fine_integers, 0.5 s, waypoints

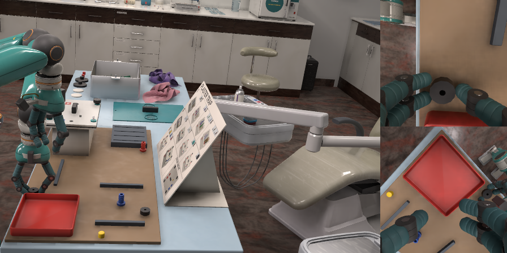R 393 -352 225, 0 0 -100, -75 66 0, 34, tips 0 -26 146, 12 25 147, -12 25 147. L 332 -236 28, 0 0 -100, 100 1 0, 25, tips 0 21 145, 12 -21 146, -12 -20 146. Base. Camera 571 -1431 720, 14 92 -37, 99 -11 10
39342,-35151,22519,12862,-28624,2,3361,0,-2576,14563,1151,2477,14656,-1152,2513,14669,33172,-23648,2847,-22050,-22340,-5,2509,0,2147,14523,1152,-2096,14610,-1151,-2049,14629,0,0,0

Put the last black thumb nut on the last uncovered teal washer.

39345,-35154,22513,12863,-28623,0,3397,0,-2573,14568,1151,2468,14662,-1152,2500,14667,33161,-23670,3561,-22057,-22334,-4,588,0,1216,14260,1152,-1428,14486,-1152,-1354,14461,-2,-3,0
